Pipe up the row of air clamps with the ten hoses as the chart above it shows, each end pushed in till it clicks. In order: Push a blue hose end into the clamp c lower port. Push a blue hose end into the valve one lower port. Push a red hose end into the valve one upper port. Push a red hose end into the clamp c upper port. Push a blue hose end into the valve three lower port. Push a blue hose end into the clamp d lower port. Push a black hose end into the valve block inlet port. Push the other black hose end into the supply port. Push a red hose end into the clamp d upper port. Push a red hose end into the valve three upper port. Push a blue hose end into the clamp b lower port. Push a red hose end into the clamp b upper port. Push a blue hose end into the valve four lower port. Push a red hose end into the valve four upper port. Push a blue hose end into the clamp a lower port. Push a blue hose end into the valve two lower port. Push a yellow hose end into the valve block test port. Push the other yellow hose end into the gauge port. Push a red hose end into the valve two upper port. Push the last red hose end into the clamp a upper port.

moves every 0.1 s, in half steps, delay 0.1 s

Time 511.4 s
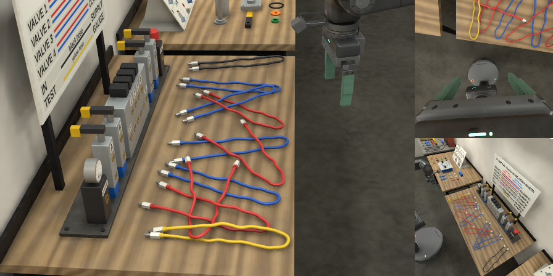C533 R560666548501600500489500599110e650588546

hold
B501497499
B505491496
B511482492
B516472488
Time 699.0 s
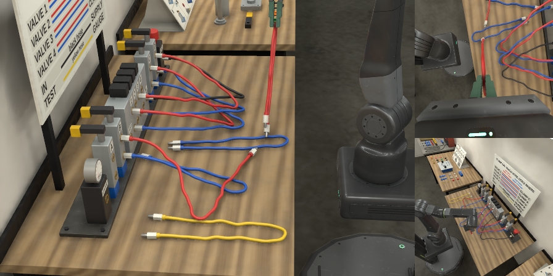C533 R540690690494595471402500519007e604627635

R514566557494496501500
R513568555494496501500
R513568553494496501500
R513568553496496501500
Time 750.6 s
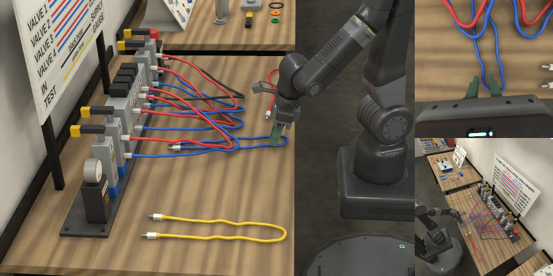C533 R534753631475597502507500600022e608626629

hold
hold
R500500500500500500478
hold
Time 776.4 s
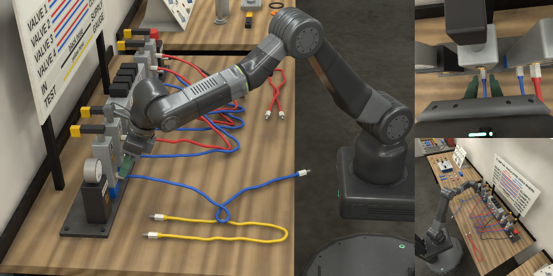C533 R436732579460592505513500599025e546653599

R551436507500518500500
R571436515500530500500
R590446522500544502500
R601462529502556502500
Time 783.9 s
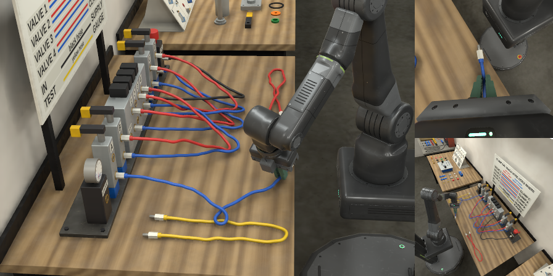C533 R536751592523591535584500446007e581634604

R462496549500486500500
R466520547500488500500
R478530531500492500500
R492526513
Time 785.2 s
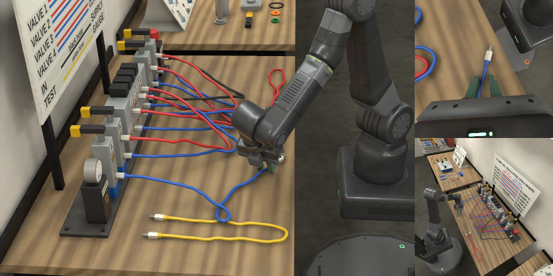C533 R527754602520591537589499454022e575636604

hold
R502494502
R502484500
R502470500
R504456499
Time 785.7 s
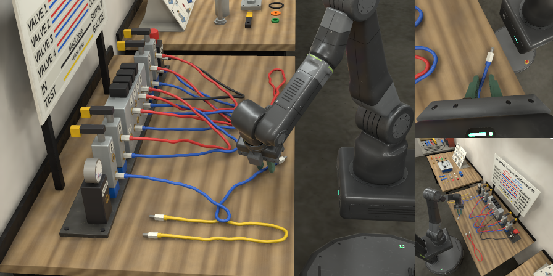C533 R527753602520591537589499454022e576635605

R508448511502502500504
R514448530506506497500
R516454542507510495500
R516466546507510495500
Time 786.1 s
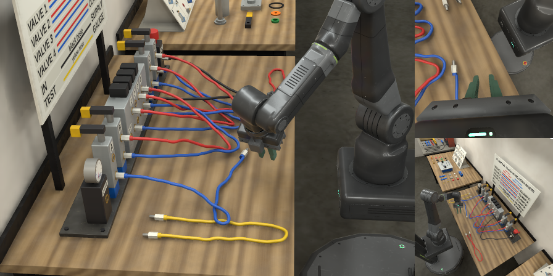C533 R529742606522590538588500452022e583632611

R513476539508508497500
R510484529506506497500
R508490517504502497500
R505494509
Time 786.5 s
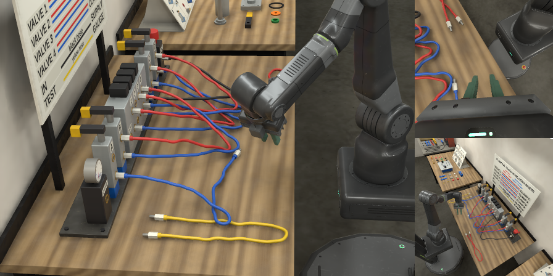C533 R531737613526588541585499447026e585631614

R503498504502500500500
R502500502
hold
hold
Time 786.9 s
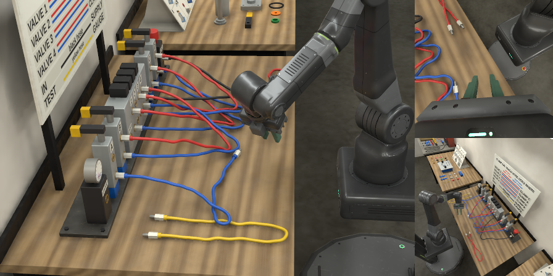C533 R532736613526587542585500447026e585631614

hold
R490500503
R479500507500498500500
R465500511500496500500
R452500515500494500500
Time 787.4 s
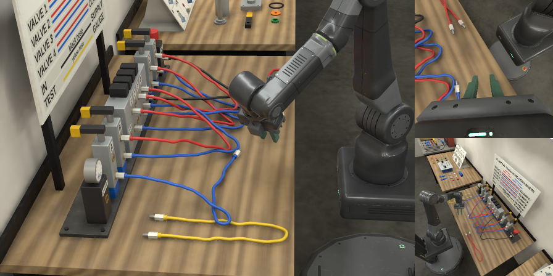C533 R529737614526587542585500448026e583631613

R438500518500492500500
R428498520500490500500
R434498517500492500500
R447498513500494502500
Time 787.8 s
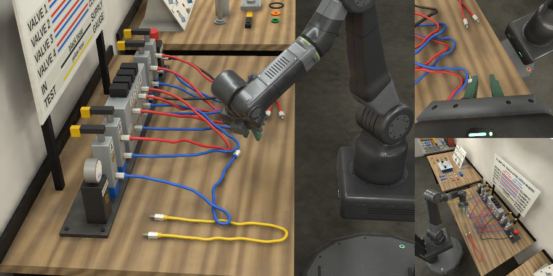C533 R515736618524587543588499453026e573635611

R465496511500494502500
R479496509
R491498507
R497498504
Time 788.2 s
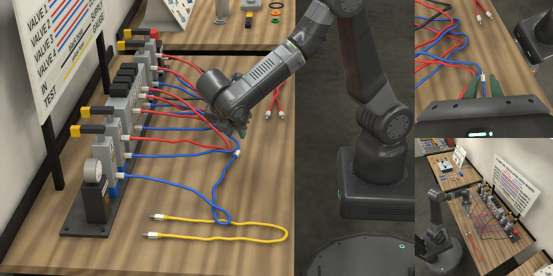C533 R508736620522587544590500455026e570636611

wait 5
R502498500
hold
hold
hold
R501506492500498500506
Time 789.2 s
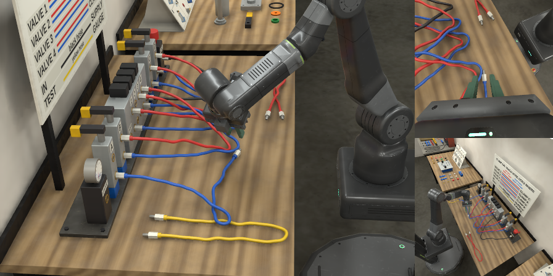C533 R507736620522587544590500456026e570636611

R499516480
R495528464502500498500
R492536459504500497500
R495540466
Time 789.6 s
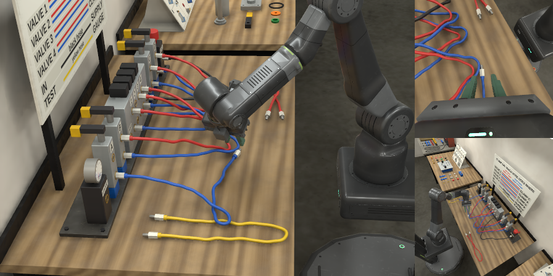C533 R506742613523586546590499456032e565639606

R498540482502500500500
R501536494
R502530498
R502526500
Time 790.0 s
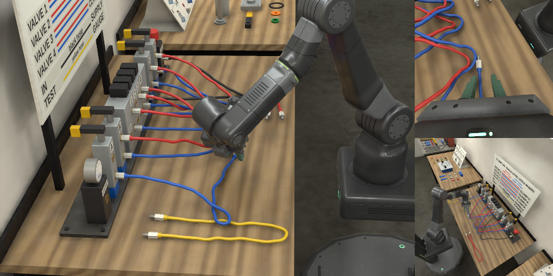C533 R506749610523585547590499456032e562642603

R502524500500498500500
R506516499500492500500
R508506497498486500500
R510500497498482502500
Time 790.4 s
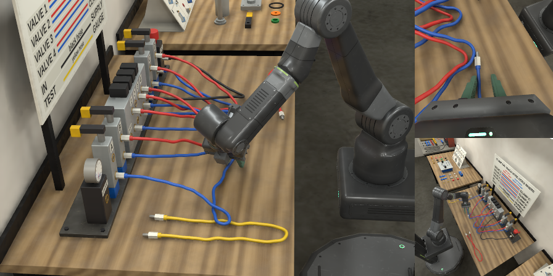C533 R507753610521585548592499461032e561643601

R512500500500482502500
R517498510500486500500
R521498521
R522498529500498500500
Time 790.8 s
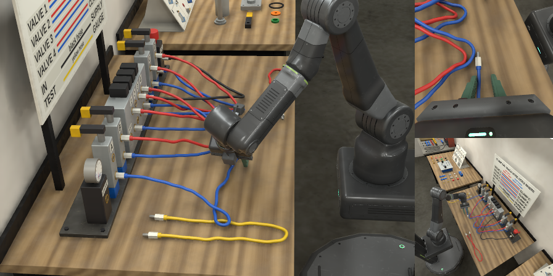C533 R510753611516585549596500470032e564641602

R522500531
R520498528
R515498522
R508500513
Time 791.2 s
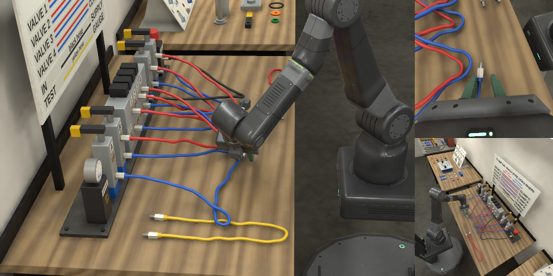C533 R513753616515585550596500471032e566639605

hold
hold
R500498502
hold
hold
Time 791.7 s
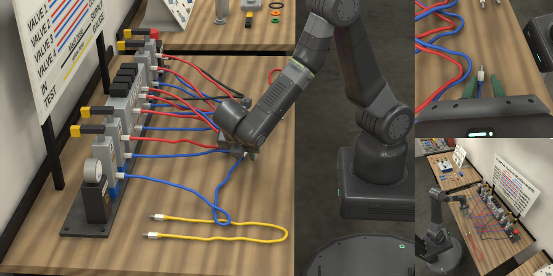C533 R514753618516585550596500471032e567639605

hold
R499500504500502500500
R497500508500504500468
R499500506500504500500
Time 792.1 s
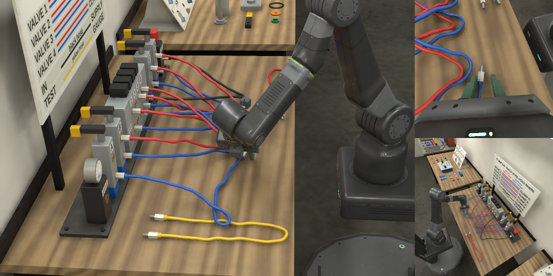C533 R513754618516585549595500469032e566639606

hold
hold
hold
hold
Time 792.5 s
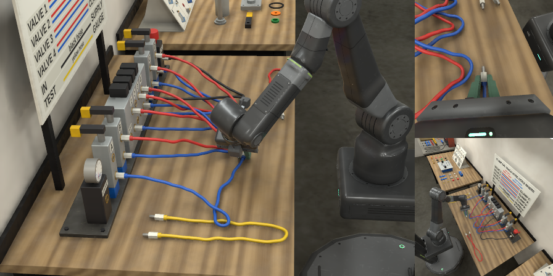C533 R513754618517585549595500469015e566639606

R500496502
R500488502
R500476500
R502462500
R502454500
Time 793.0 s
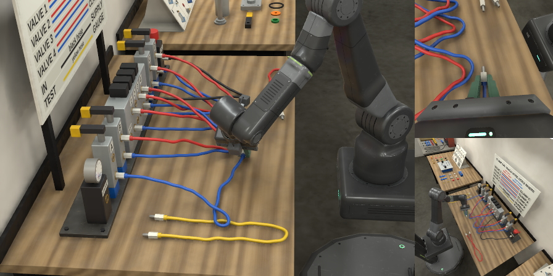C533 R513750618517585549595500469015e568638607

R502460502
R502472502
R503484504
R502492502
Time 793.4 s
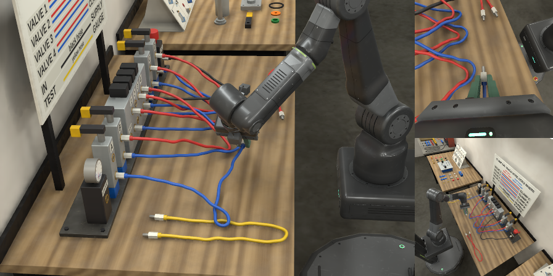C533 R513743618517585549595500469015e572636609

hold
hold
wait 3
R506490511500494500500
R511480521500486500500
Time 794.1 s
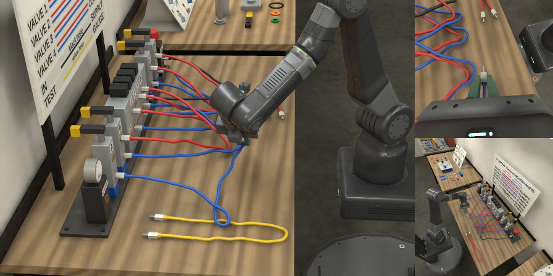C533 R513742619517585549595499469015e573635610

R517468536500476500500
R517458548502466500500
R507448554504458501500
R493444553506450501500
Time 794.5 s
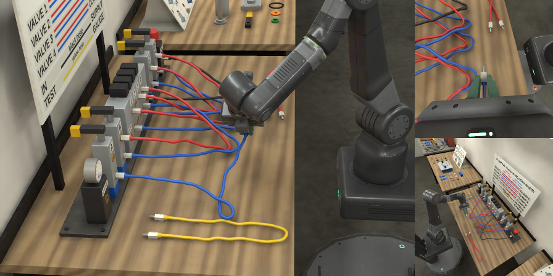C533 R516735627506585552599500489015e585630617

R478444549506446501500
R467446543508446501500
R456450536508446503500
R448454531508444503500
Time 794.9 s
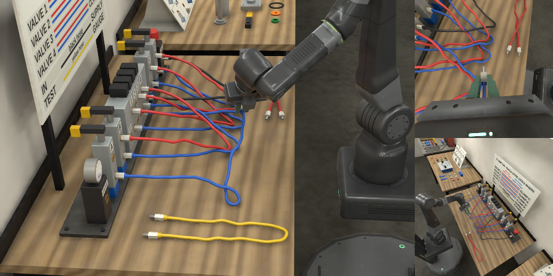C533 R510723636484582555596500528015e596628624

R437458527509444505500
R428460522507444505500
R420466517505444505500
R411474516504444503500
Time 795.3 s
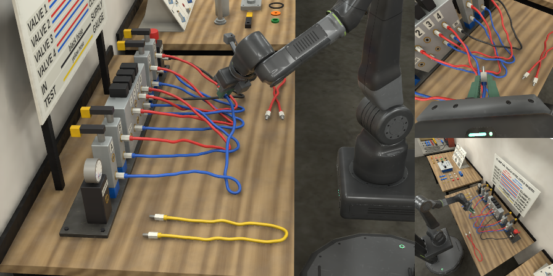C533 R496715642461579547577500564015e599627626

R401484511503444504500
R392494509500444502500
R390500509498444502500
R390506509498446500500
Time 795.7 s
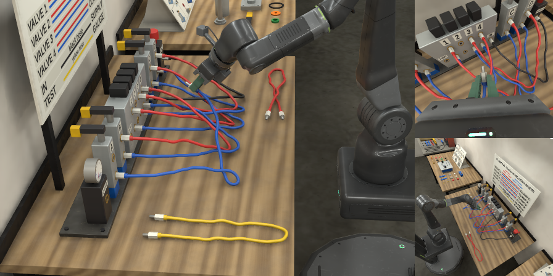C533 R474712644444578528544499590013e589629627

R402526507497452496500
R420552503497462490500
R454580500496478486500
R484596498498490484500
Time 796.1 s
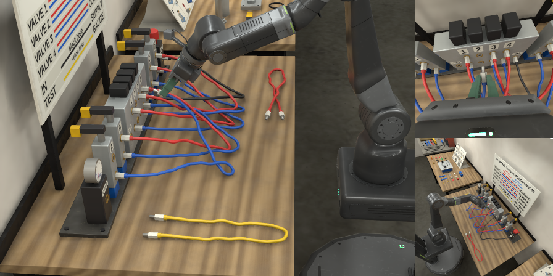C533 R457718645441580510516500599013e575633628

R488586502498498486500
R478564505499500490500
R475540505499500494500
R476520505
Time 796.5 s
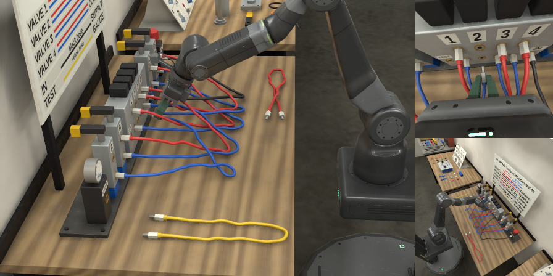C533 R452735645449586506512500599013e561639628

R486506502
R494500499
hold
hold
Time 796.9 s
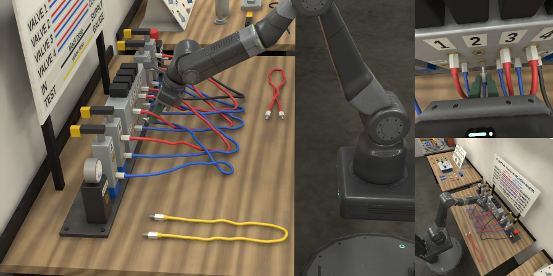C533 R448738646450586506512500599013e556641628

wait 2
R498498500500500498500
R496498501499500492500
R494500501498500488500
R492500499498500488500
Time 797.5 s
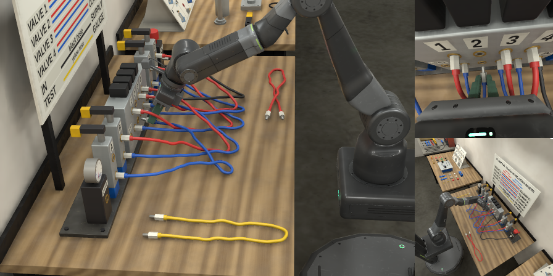C533 R447738646454588506512500599013e554642628

R494500499499500490500
R496502499499500492500
R494500501
R490500501
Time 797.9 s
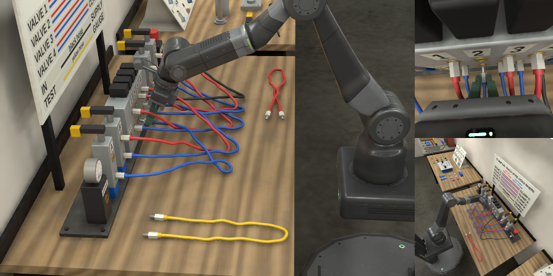C533 R446739645460591505512500599013e552644628

R490500501
R486502502
hold
hold
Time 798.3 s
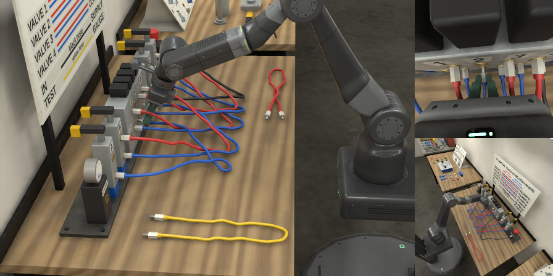C533 R444739646461592505512500599013e550645628

hold
R492500501
R490498501
R486496502
R484494502
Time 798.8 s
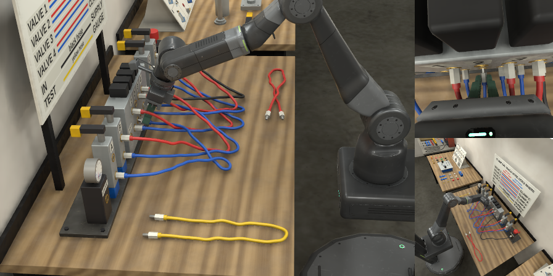C533 R444739646461592505512500599013e549646629

R478494503
R474494503
R468496504
R468500504
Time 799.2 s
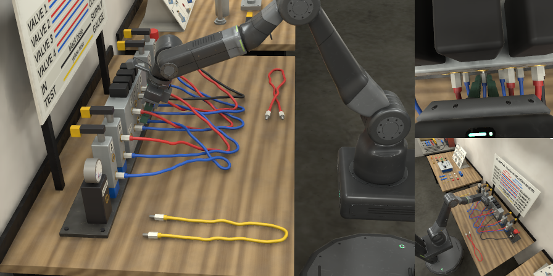C533 R441737646462592505512500599013e547647629

R476500503
hold
hold
R492500499
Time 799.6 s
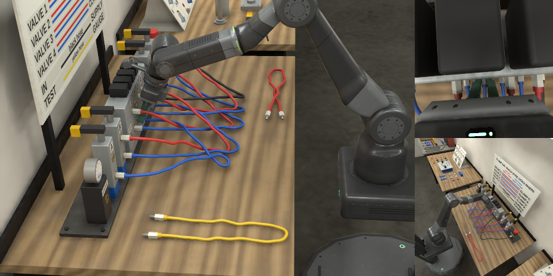C533 R440737646463593505512500599013e546648629

R500498498
R502498498
R502498498500500502515
R500498498500500500512
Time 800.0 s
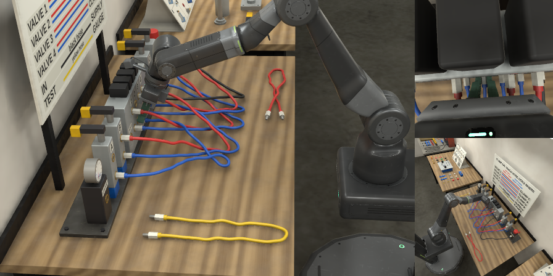C533 R440737646461592505513500599013e547647629

hold
hold
hold
hold
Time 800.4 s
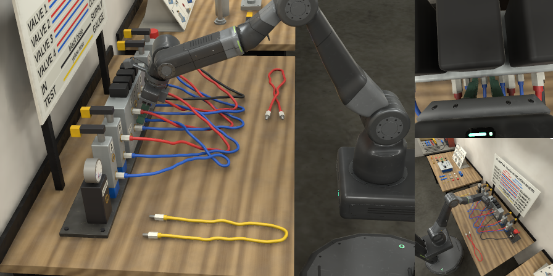C533 R440737646461592505512500599024e547647628

R502496500
R508486499
R516474498
R524458495
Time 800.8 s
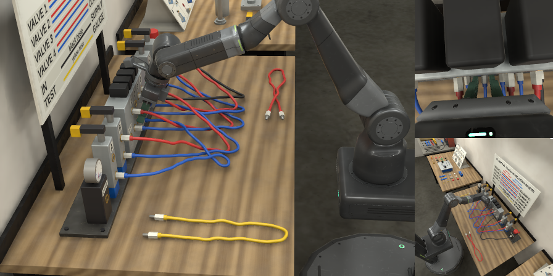C533 R441735646461592505512500599025e549645628

R527444488500500502504
R526434468
R525434446500498502500
R517450419
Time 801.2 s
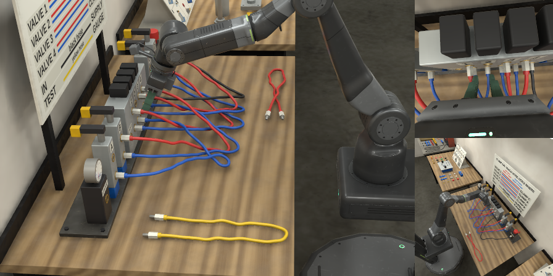C533 R447722639460591505512500599025e558640626

R515468399499498504504
R512484391501496504497
R516490393501496504500
R518498391
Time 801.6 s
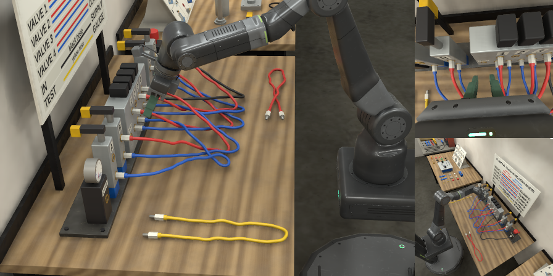C533 R450718617457590505510499600026e563638619

R518500393499498504500
R518502393
R518500395499498504500
R518500391501496504500
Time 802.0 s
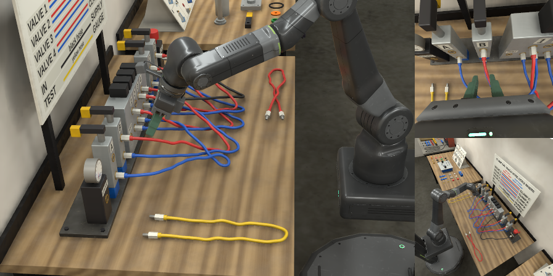C533 R453718593455589504509500600026e566638611

R519500388501496504500
R518508393
R515520403499498504500
R513540414
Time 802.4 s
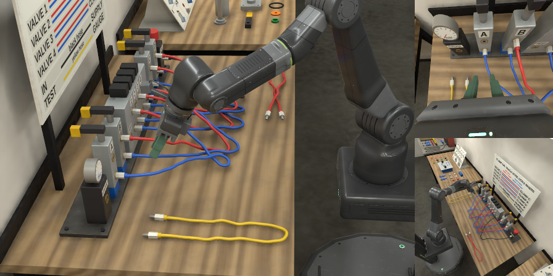C533 R456719573453588504507500600026e566639604

R512552428498496502500
R509556446
R505552463500498502500
R503540477500500502500
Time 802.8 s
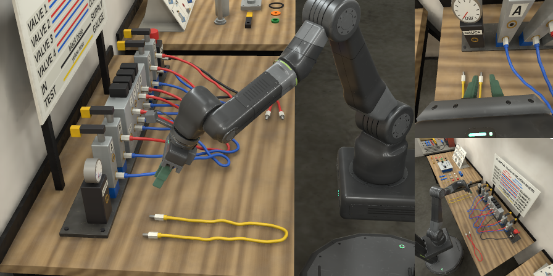C533 R458732558452587503505500600026e563644594

R502524488
R505512495
R506504497
hold
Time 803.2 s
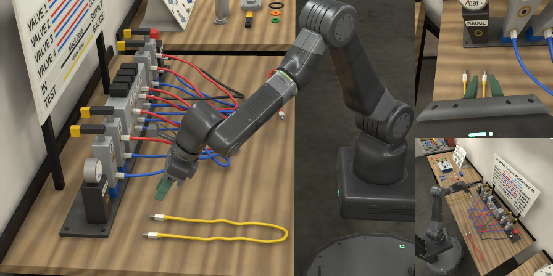C533 R459736556451587503506500600026e562646592

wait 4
R500496502
hold
hold
hold
